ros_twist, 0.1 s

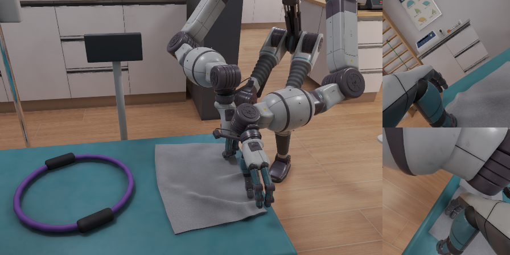R 666 78 45, -32 -33 -89, 63 63 -46, 77, tips 21 12 153, 30 109 155, 6 109 155. L 889 306 47, 32 34 -89, -63 -63 -46, 76, tips 21 -7 153, 30 -103 155, 6 -103 155. Camera 1599 565 688, -72 -50 -49, -58 82 1

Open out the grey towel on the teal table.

right_twist: {linear: {x: -0.009, y: -0.010, z: 0.051}, angular: {x: 0.07, y: -0.03, z: 0.00}}
right_gripper: {position: 0.075}
right_thumb: {thumb_x: 0.000, thumb_y: 0.000, thumb_z: 0.000}
right_index: {index_x: -0.002, index_y: -0.014, index_z: 0.005}
right_middle: {middle_x: 0.000, middle_y: -0.011, middle_z: 0.002}
left_twist: {linear: {x: 0.006, y: 0.004, z: 0.048}, angular: {x: -0.06, y: 0.05, z: 0.00}}
left_gripper: {position: 0.079}
left_thumb: {thumb_x: 0.001, thumb_y: -0.013, thumb_z: 0.006}
left_index: {index_x: 0.000, index_y: 0.000, index_z: 0.000}
left_middle: {middle_x: 0.000, middle_y: 0.000, middle_z: 0.000}
